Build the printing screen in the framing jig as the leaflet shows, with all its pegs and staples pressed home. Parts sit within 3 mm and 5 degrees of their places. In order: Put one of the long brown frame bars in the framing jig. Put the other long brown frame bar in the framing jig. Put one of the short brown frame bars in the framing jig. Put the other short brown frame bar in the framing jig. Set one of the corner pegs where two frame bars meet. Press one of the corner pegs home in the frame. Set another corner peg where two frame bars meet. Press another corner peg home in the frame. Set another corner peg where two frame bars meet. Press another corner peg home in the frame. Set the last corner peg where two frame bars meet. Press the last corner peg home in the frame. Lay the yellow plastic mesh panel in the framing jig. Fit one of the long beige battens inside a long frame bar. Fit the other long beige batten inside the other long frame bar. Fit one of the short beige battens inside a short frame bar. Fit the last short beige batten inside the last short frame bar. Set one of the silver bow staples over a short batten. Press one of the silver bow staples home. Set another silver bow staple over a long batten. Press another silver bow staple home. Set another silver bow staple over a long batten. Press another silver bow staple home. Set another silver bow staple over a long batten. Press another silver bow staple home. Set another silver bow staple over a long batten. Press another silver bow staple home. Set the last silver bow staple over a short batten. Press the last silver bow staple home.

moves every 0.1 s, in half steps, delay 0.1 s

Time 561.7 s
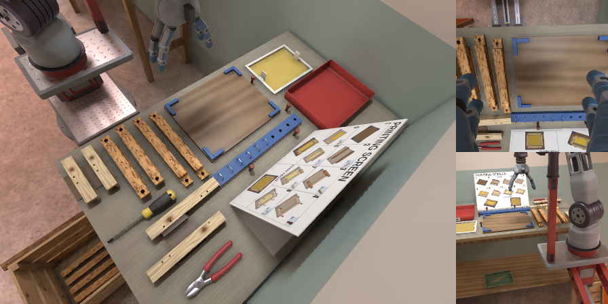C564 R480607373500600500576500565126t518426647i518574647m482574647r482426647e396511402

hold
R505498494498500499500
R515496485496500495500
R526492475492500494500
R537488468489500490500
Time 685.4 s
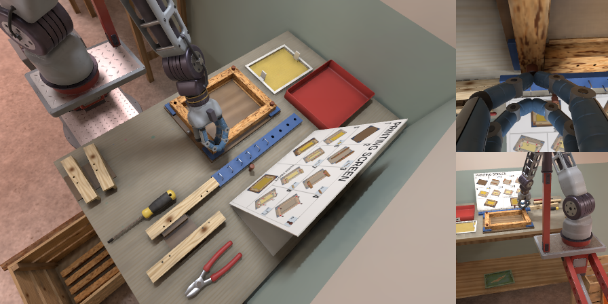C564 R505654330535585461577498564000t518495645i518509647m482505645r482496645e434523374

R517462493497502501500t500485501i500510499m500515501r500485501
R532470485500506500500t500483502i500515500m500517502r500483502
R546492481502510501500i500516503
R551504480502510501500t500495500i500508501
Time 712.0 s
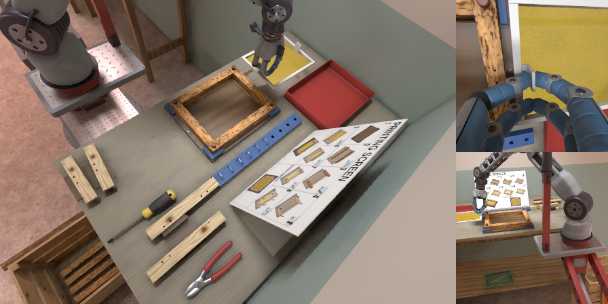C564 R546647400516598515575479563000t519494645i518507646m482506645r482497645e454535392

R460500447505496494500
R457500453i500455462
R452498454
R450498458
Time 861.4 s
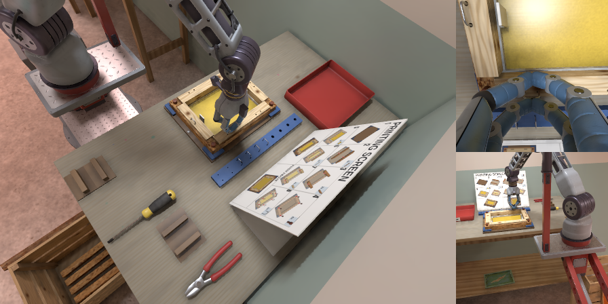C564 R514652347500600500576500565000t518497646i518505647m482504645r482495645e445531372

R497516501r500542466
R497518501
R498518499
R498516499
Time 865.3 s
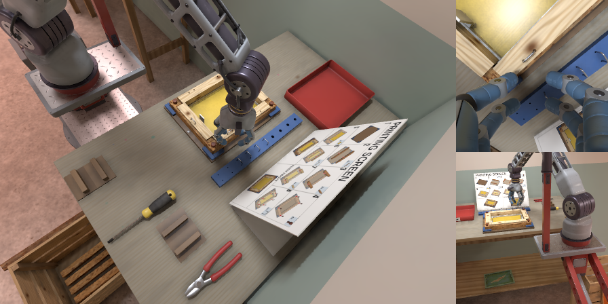C564 R517649333500600501600500491032t518476646i518525647m482524647r482476647e446534365

R505500482500534500500
R505500482498534499500
R504500480500532500500
R505500478500532500500
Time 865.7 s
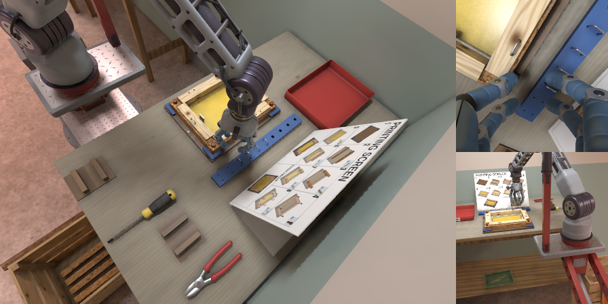C564 R518649329500600501595500467032t518476646i518525647m482524647r482476647e447535363

R505500478500534500500
R506500480500534500500
R504502480500534500500
R504502480500534500500
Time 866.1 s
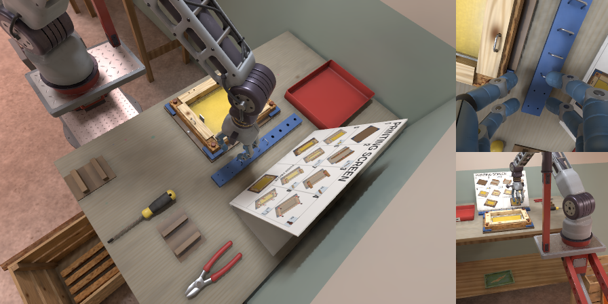C564 R519649325500600501583500445032t518476646i518525647m482524647r482476647e448537361

R504502480499534502500
R507518474500532500500
R509536471500530500500
R505548478500520500500
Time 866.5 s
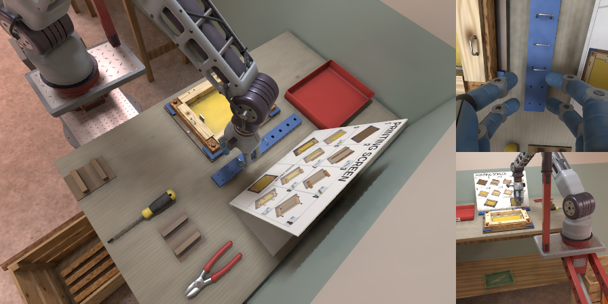C564 R520653319500600501568501427032t518476646i518525647m482524647r482476647e450541357

R504548488498510499500
R500544496498504499500
R501536498
R502526501
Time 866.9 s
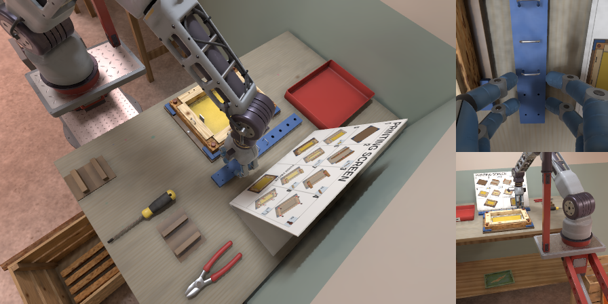C564 R521662318500600500565500424032t518476646i518525647m482524647r482476647e453545355

R502518501500500500500
hold
hold
R500500500
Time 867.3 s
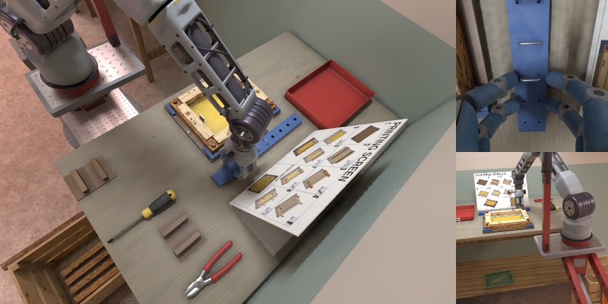C564 R521665318500600500565500424032t518476646i518525647m482524647r482476647e454547355

hold
hold
hold
R501500503
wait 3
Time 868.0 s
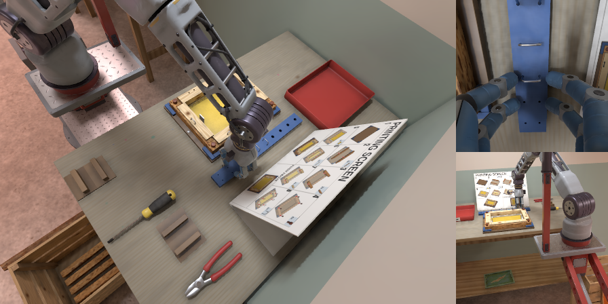C564 R521665318500600500565500424032t518476646i518525647m482524647r482476647e454547355

hold
Rt500503500i500497500m500496500r500504500
R499500502t500504500i500495500m500495500r500505500
Rt500504500i500495500m500495500r500505500
Rt500501500i500498499m500498499r500502499
Rt500504499i500494498m500493498r500507498
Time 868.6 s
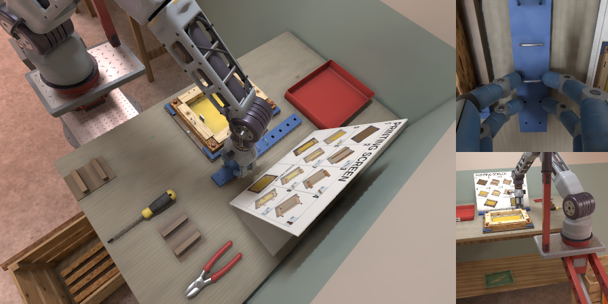C564 R521665318500600500565500424024t518480646i518520646m482519647r482481647e454547355

Rt500501500i500499500m500499500r500501500
Ri500499500m500499500r500501500
Rt500504499i500494499m500496499r500504499
Ri500492498m500494498r500506498
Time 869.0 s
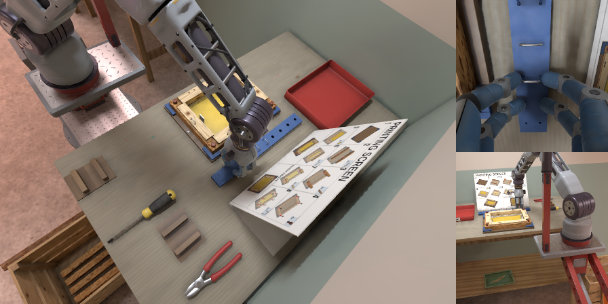C564 R521665318500600500565500424022t518481646i518519646m482516646r482484646e454547355

Rt500506498i500492497m500494498r500506498
Ri500492498m500496499r500504499
Rt500506498i500493498
Rt500505499i500495499m500500501r500500501
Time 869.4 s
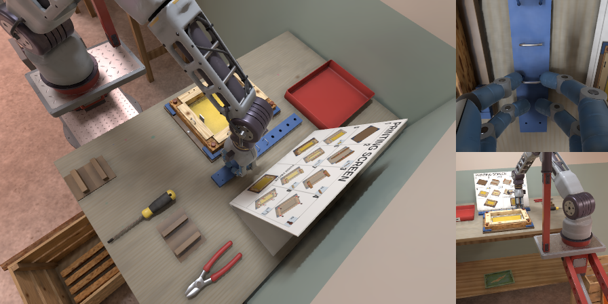C564 R521665318500600500565500424020t518482646i518518646m482510644r482490644e454547355

Rt500503499i500496499m500503501r500497501
hold
Rt500502500i500497499m500503501r500497501
Rm500503501r500497501
hold
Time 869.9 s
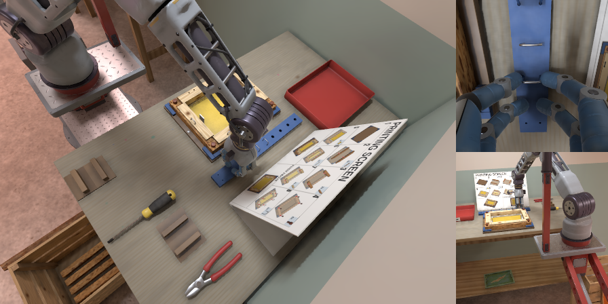C564 R521665318500600500565500424021t518481647i518518646m482514645r482487645e454547355

Rt500502499i500498499
Rm500501500r500499500
Rt500501499m500501500r500499500
Rt500501500i500498500
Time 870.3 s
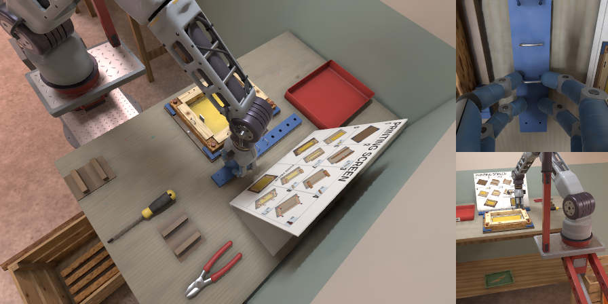C564 R521665318500600500565500424022t518481646i518519646m482515646r482485646e454547355

R500498500t500503499i500495499m500498499r500502499
R500494500t500504499m500497499r500503499
R500490500
R500488500
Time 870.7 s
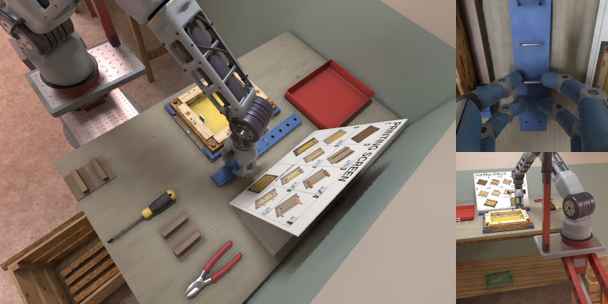C564 R521664318500600500565500424021t518481646i518518646m482513645r482487645e454546355

R500488500i500495498
R500488500
R500492500t500502500i500496499m500501501r500499501
R500496500i500498500m500502501r500498501
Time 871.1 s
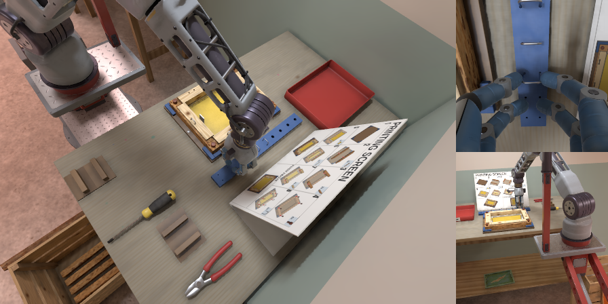C564 R521661318500600500565500424021t518481647i518518646m482513645r482487645e453545356

hold
Rt500502499m500502500r500498500
Rt500501499i500498499
R500492500
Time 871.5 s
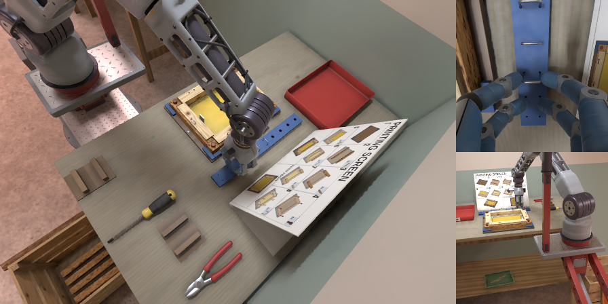C564 R521661318500600500565500424022t518481647i518519647m482515646r482485646e453545356

R500476500
R498460504500498500500t500503499i500495498m500498499r500502499
R495452509500494500500t500504499i500494498m500497499r500503499
R491452518500486500500
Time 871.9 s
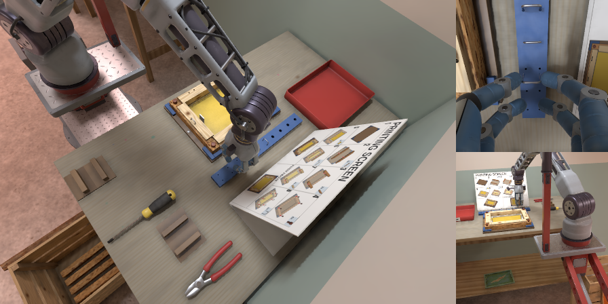C564 R521654319500600500566500425021t518481646i518518646m482514645r482486645e450541358

R483458532500476500500i500495499
R479472543500470500500
R478486547502468501500
R475496548502468501500
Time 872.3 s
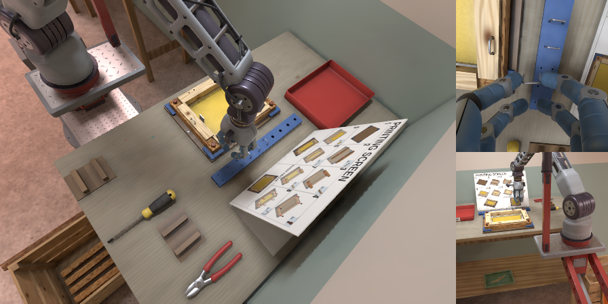C564 R517648327500600500579500439020t518482646i518518646m482513645r482487645e445534363

R473500547500466500500
R471500546500466500500t500502499i500496499m500501500r500499500
R471500546500466500500i500497500m500502501r500498501
R473498547500466500500t500501500i500498500
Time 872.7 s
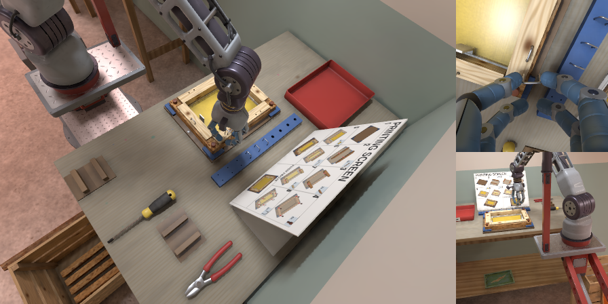C564 R511648337500600500592500461021t518481646i518518646m482514645r482487645e441529368

R473500547502466501500t500503499i500496498m500500501r500500501
R472500544502468501500m500499500r500501500
R474498545500468500500i500496499m500499500r500501500
R474498545500466500500t500502500i500497500m500501500r500499500
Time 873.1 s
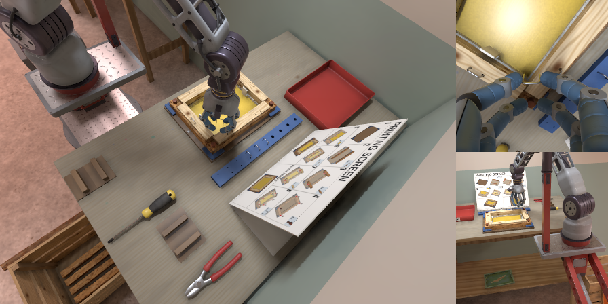C564 R505648347500600500599500484020t518482646i518518646m482514646r482487646e437525373

R473500547500466500500i500498500
R473500547500466500500t500501500
R473500547502466501500m500501500r500499500
R474500545502466501500i500498499
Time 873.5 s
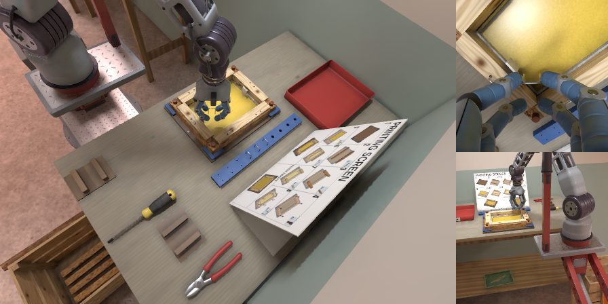C564 R499648357500600500600500509021t518481647i518518647m482515646r482485646e433521378

R474500545500468500500
R473500547500468500500
R473500547500466500500i500499500
R471498546500466500500
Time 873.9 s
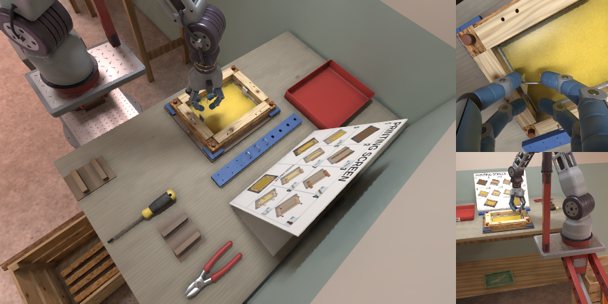C564 R494648366500600500594500533021t518481647i518518646m482515646r482485646e429518383

R471500546502466501500
R474500545502468501500m500501500r500499500
R476502542500470500500
R479504536500474500500
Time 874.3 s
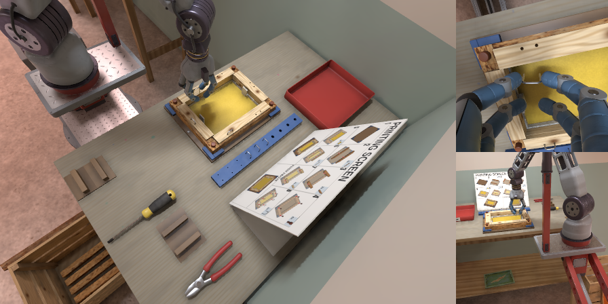C564 R488648376500600500584500554022t518481647i518519647m482516646r482484646e424516387

R482510529500478500500
R489516521500484500500i500498499
R493516514
R496512507502496501500i500497499m500499500r500501500
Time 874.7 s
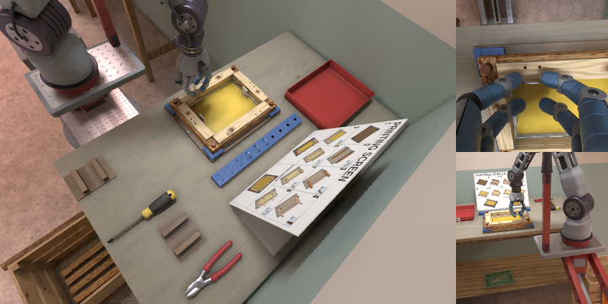C564 R486650380500600500577500564021t518481647i518519646m482516646r482484646e424516389

R498506504t500502499i500497499
R500502500i500496499m500498500r500502500
Ri500497499m500499500r500501500
hold
hold
